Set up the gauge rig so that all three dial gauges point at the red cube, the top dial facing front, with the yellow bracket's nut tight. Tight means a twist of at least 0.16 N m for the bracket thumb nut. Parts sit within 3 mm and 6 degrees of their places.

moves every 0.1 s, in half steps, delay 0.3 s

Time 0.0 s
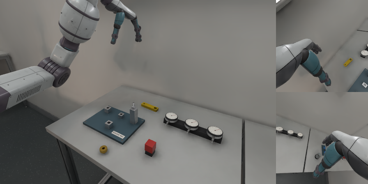C527 R561535290500600500581500559119t521487652i530630654m506630655e556557189 L486524437500600500419500441119t521514652i530370654m506370654e397560423

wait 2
R500502500 L500502500
Re497496495 Le494498499
hold
Re495492492 Le492494498
Re494492490 Le489494498
Re491486486 Le486490497
Re493488485 L500504500e486492497
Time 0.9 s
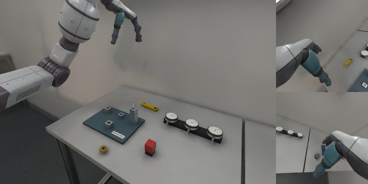C527 R561535289500600500581500559119t521487652i530630654m506630655e556556189 L486524437500600500419500441119t521514652i530370654m506370654e397560422

R500502500e492486484 Le486492497
Re491484482 Le485490495
Re488482481 Le482486495
R500502500e487480480 Le481486496
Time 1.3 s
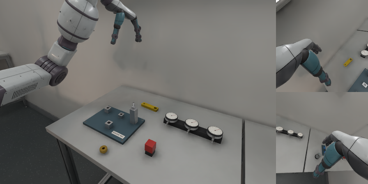C527 R561536289500600500581500559119t521487652i530630654m506630655e554554186 L486524437500600500419500441119t521514652i530370654m506370654e394558422

Re489478479 Le481486496
Re488480481 Le481486496
Re487478480 Le480484494
Re486474478 Le477482493
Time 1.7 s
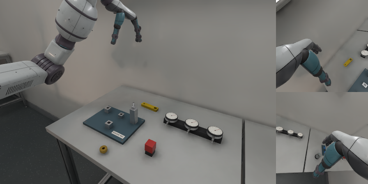C527 R561536290500600500581500559119t521487652i530630654m506630655e552550182 L486524437500600500419500441119t521514652i530370654m506370654e391556421

Re486474478 L500502500e477480493
Re486474478 L500502500e477480493
R500502500e486472478 Le479480492
Re486472478 Le479480492
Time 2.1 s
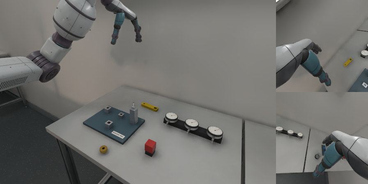C527 R561536290500600500581500559119t521487652i530630654m506630655e549545178 L486524437500600500419500441119t521514652i530370654m506370654e386552420

Re485472481 Le479480492
Re485470481 Le479478492
Re485470481 Le479476492
Re485470481 Le479476489
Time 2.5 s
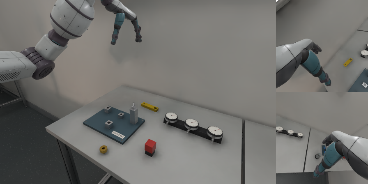C527 R561536290500600500581500559119t521487652i530630654m506630655e547539174 L486524437500600500419500441119t521513652i530370654m506370654e382548418

Re484468482 Le479474489
Re484464482 Le476472489
Re484466482 Le478472488
Re482464483 Le478472488
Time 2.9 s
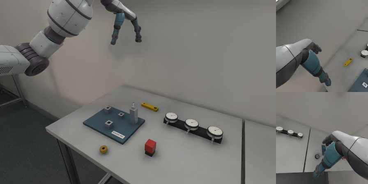C527 R561536290500600500581500559119t521487652i530630654m506630655e544533170 L486524437500600500419500441119t521514652i530370654m506370654e377543416

Re482464483 Le477470486
R500500500e483464485 Le477468486
R500498500e484468486 L500500500e483472487
Re486476490 L500500500e486478490
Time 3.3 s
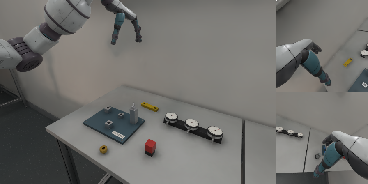C527 R561536290500600500581500559119t521487652i530630654m506630655e540525167 L486524437499600500419499441119t521514652i530370654m506370654e373537414

R500498500e490480492 L500498500e490482492
Re491484494 Le491484494
L500496500
R500496500e495488496 L500494500e495490496
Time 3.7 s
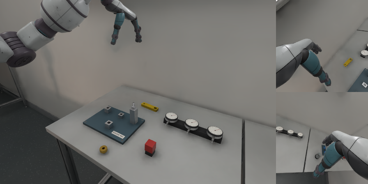C527 R561536290500600500581500559119t521487652i530630654m506630655e537519164 L486524437499600500419499441119t521514652i530370654m506370654e369531411

Le496492498
hold
hold
hold
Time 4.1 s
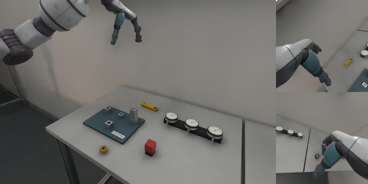C527 R561537290499600500581501559119t521487652i530630654m506630655e536516163 L486525437499600500419499441119t521513652i530370654m506370654e367529410

hold
hold
L503512479500498500500t500499500i500501500m500502500
L511526458500496500500t500496501i500503501
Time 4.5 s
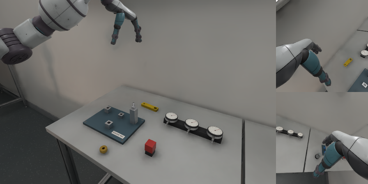C527 R561536290500600500581500559119t521487652i530630654m506630655e535515163 L486524437500600500419500441119t521514652i530370654m506370654e367528410

L519542433500494500500t500483504i500511503m500508501
L526548417500490500500t500495501i500505501m500502500
L527558407500490500500t500497500i500503500m500504500
L525560409500490500500t500501499i500500499m500504500
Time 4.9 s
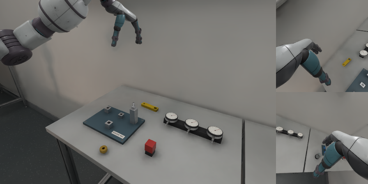C527 R561536290500600500581500559119t521487652i530630654m506630655e535515163 L487527433500600500420499440119t522512652i530372654m506371654e367530409

L524560411500490500500t500498499i500502499m500504500
L524558411500490500500t500497500i500504500m500505500
L526558410500492500500t500497500i500504500m500504500
L526558410499492503500t500495500i500505500m500505500
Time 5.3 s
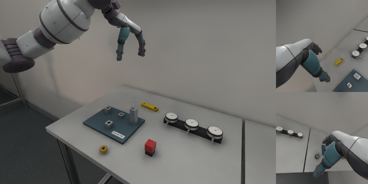C527 R561536290500600500581500559119t521487652i530630654m506630655e535515163 L492539415500600500425500434106t522504654i530379655m506377655e370538406

L526558410499490503500t500492500i500507500m500507500e540538473
L526556410500490500500t500496500i500509500m500509500e540538470
L525558409500490500500t500495500i500509500m500510500e541542467
L523560410500492500500t500496500i500504500m500505500
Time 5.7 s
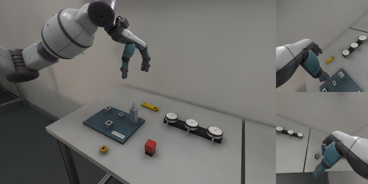C527 R561536290500600500581500559119t521487652i530630654m506630655e536515163 L497551396500600500430500429096t522500654i530384655m506383655e377548401

L524558411500492500500t500493500i500504500m500505500
L523560410498490501500t500491500i500505500m500505500
L525560409498490501500t500490500i500509500m500505500
L526558410501490502500t500491500i500505500m500506500e548538453
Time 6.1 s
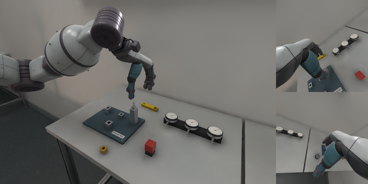C527 R561536290500600500581500559119t521487652i530630654m506630655e535515163 L503564377500600500435500424079t522493654i530394655m506393655e386556394

L525562413501492502500t500492500i500505500m500505500e544536453
L524562421500492500500t500498500i500506500m500506500e537538453
L515558445500494500500t500498500m500506500e519532462
L508544471t500499499i500502499m500501499
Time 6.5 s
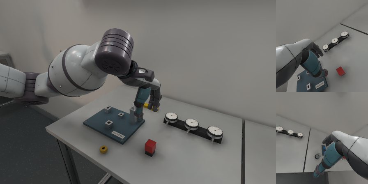C527 R561536290500600500581500559119t521487652i530630654m506630655e535515163 L508576358500600499441499419061t522482654i530402655m506399655e396566384

L502528489t500488498i500507499m500504499
L498518497t500498500i500501500m500502500
Lt500496500i500503500m500503500
Lt500504500i500497500m500500501
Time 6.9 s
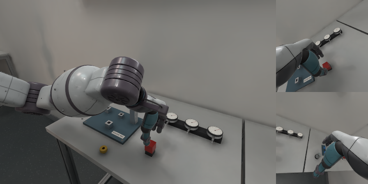C527 R561535289500600500581500559119t521487652i530630654m506630655e535515163 L512588346499600500444499417051t522478653i530407655m506406655e401572376

L500500500t500503500i500498500
hold
hold
L500518500500498500500m500500499
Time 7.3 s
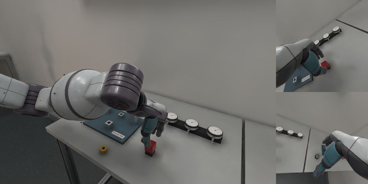C527 R561536290500600500581500559119t521487652i530630654m506630655e535515163 L511590345500600500444499417044t522473653i530410654m506408654e400573375

L500534500m500501499
L497540499t500499500i500501500
L498528501m500501500
L500518500t500495500i500505500m500505500
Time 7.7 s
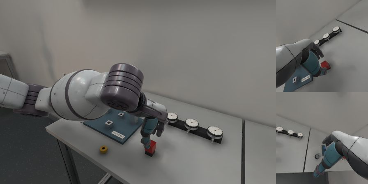C527 R561535290500600500581500559119t521487652i530630654m506630655e535515163 L511591345500600500445499417048t521476653i530408654m506408655e400574375

L500510500t500492500i500507500m500508500
Lt500490500i500510500m500510500
Lt500494500i500506500m500502500
Lt500494499i500504499m500502499
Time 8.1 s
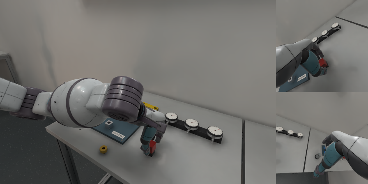C527 R561536290500600500581500559119t521487652i530630654m506630655e535515163 L511598345499600500445499417044t522474653i530410654m506410654e397576373

L500498500t501485496i500509497m500504498
L500496500t503474491i500516494m500509497
L500488500t503474491i500518494m500509497e503492508
L498462504t503473491i499519494m500510497e510486512
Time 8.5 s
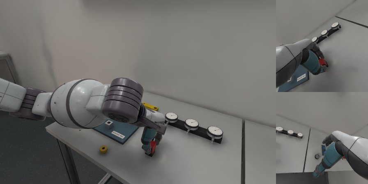C527 R561536290500600500581500559119t521487652i530630654m506630655e535515163 L511598345499600500445499417028t522466653i530418654m506417654e397576373

L493436511t503474491e513480518
L481422531e499472529
L468422554500500500500e481466541
L456432573e459466547
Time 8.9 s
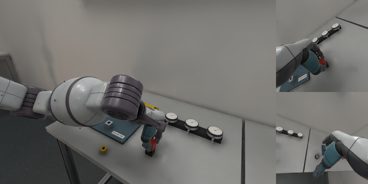C527 R561536290500600500581500559119t521487652i530630654m506630655e535515163 L511595346500600500445499417024t522463652i530419654m506418653e398574375

L448446583e444468550
L447456588e434466549
L445462589e426466544
L444470592e421464540
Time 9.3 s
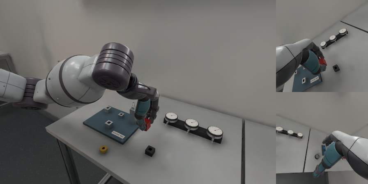C527 R561536289500600500581500559119t521487652i530630654m506630655e535515163 L505580356500600500445500417024t522463652i529419654m506419654e394568382

L444478595e415464537
L444500592e409470529
L445526585e406478519
L456560566e413492505
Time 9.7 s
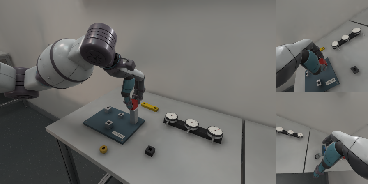C527 R561535290500600500581500559119t521487652i530630654m506630655e535515163 L493571375500600500445500417024t522463652i529419654m506419654e379561392

L469584545e430504494
L485578521
L495558508
L502532499
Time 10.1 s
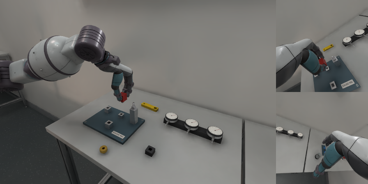C527 R561536290500600500581500559119t521487652i530630654m506630655e535515163 L482576392500600499445499417024t522463652i529419654m506419654e360556396

L502516499
L502508499
hold
hold
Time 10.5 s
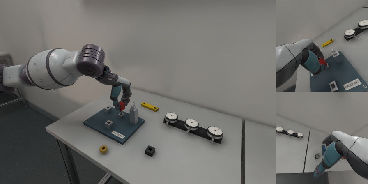C527 R561536290500600500581500559119t521487652i530630654m506630655e535515163 L480589395500600499445499417024t522463652i529419654m506419654e354559394

hold
L499502498t502474491
L499506498498498504500
L501510497
L502510499
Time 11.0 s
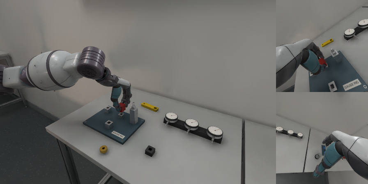C527 R561536290500600500581500559119t521487652i530630654m506630655e535515163 L481590395500600500445500417024t522463652i529419654m506419654e354559393

L500510500
L500510500500498500500
L500508500
L500510500
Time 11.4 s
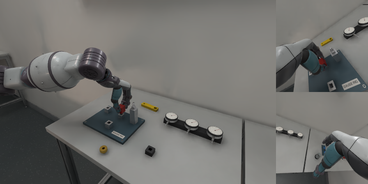C527 R561536290500600500581500559119t521487652i530630654m506630655e535515163 L481592394498600499446498416024t521463652i529419654m506419654e355560393

L499512498
L499510498
L499508498
L499508498
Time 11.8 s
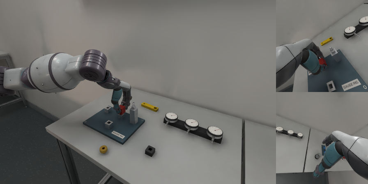C527 R561536290500600500581500559119t521487652i530630654m506630655e535515163 L481594395498600499446498416024t521463652i529419654m506419654e355561393

hold
L499504498
hold
hold
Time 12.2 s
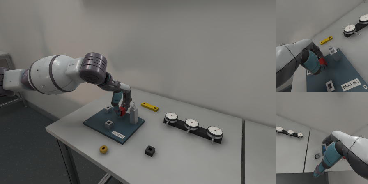C527 R561536290500600500581500559119t521487652i530630654m506630655e535515163 L480596395498600499446498416024t521463652i529419654m506419654e354561392

Lt501487496i500509497m500505498
L499502498t499500500i500501500m500501500
Lt500501500i500499500m500499500
hold
Lt501500500i500499500m500499500
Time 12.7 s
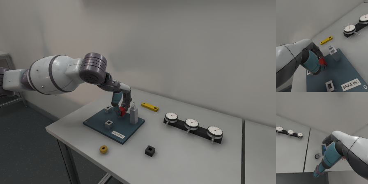C527 R561536290500600500581500559119t521487652i530630654m506630655e535515163 L480596395498600499446498416024t521464652i529419654m505419654e354561392

L500496500t500501500m500499500
L500472500t500505500i500496500m500495500
L506444498i500497500m500497500
L525422494500494500500t500506500i500494500m500495500e549484514
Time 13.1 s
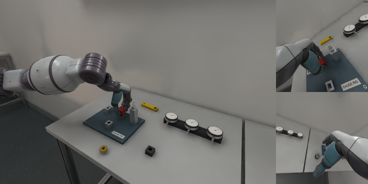C527 R561536290500600500581500559119t521487652i530630654m506630655e535515163 L480596394498600499446498416029t521465652i529416654m505416654e354561392

L545418486498486501500i501497500m500498500e586492509
L573430477500480500500t500506501i501494501m500495501
L592452470501476502500t500503501i501497501m500498501
L604472465501472502500t500505500i500495500m500495500
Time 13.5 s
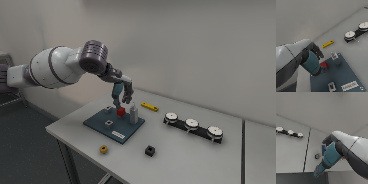C527 R560535290500600500581500559119t521487652i530630654m506630655e535515163 L483583394499600498449498414039t521471652i529411654m505411654e359559394

L607486463501470502500t500501500i500499500m500499500
L607498463503468501500t500504500i500496500m500496500e638502453
L607504463503470501500t500502500i500499500m500499500e629480464
L607512463502470499500t501504500i500497500m500496500e617444487
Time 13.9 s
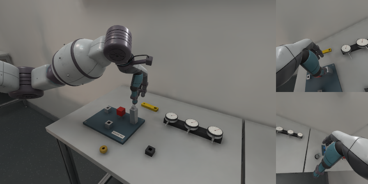C527 R561536290500600500581500559119t521487652i530630654m506630655e535515163 L502574388499600497465497406049t521476653i530406655m505407654e386561390

L605518464502470499500t501501500i500500499m500499500e611422496
L606518469503470498500t500504500i500497500m501496500e611426484
L605520467502470499500t500501500i500499500m501499500e612444460
L604522465502470499500t500504500i500496500m500497500e611460439
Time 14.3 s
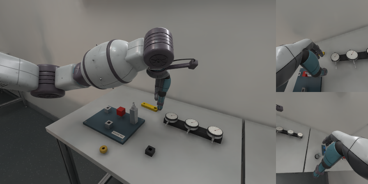C527 R561536289500600500581500559119t521487652i530630654m506630655e535515163 L525576380499600498487498401055t521480653i530404655m505404655e413557384

L605518464502472499500t500501500i500499500m500499500e609446433
L604520463501472497500t500504500i500497500m500497500e609432429
L604518465502472496500t500501500i500499500m500499500e607440411
L594520469502474496500t500504500i500497500m500496500e597458399
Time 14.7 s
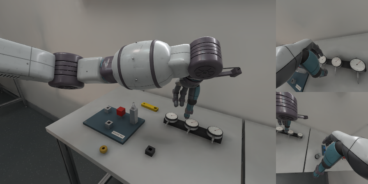C527 R561535290500600500581500559119t521487652i530630654m506630655e535515163 L547580373499600499510499400061t521482653i530401654m506401655e437544376

L582526469502478499500m500497500e587458395
L568526476502482499500t500502500m500498500e576450403
L549528483501486497500t500501500i500499500m500499500e554458421
L527528490501492497500i500499500e531474447
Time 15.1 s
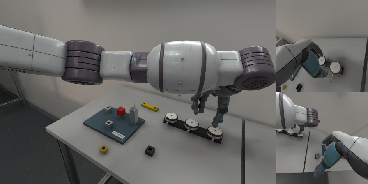C527 R561536290500600500581500559119t521487652i530630654m506630655e535515163 L567585367499600499529499404066t521485653i530399655m506398655e460532357

L510524496501498497500e512490478
L503512501e501496497
Le499496506
L499506498
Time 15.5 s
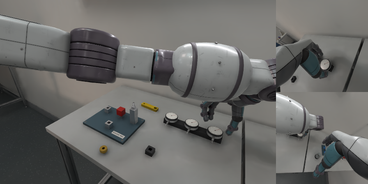C527 R561536289500600500581500559119t521487652i530630654m506630655e535515163 L576590363499600499538500407069t521487653i530397655m506397655e473523340

hold
hold
hold
hold
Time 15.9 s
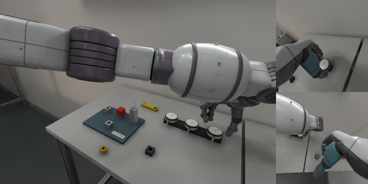C527 R561536290500600500581500559119t521487652i530630654m506630655e535515163 L576591364500600500538500407069t521487653i530397655m506397655e473522339

L499516503e502498496
L499532503i500501500m500501500e504498491
L501536502e504504488
L502528499t500498500i500502500m500502500e504508488
L500518500t500494500i500505500m500505500
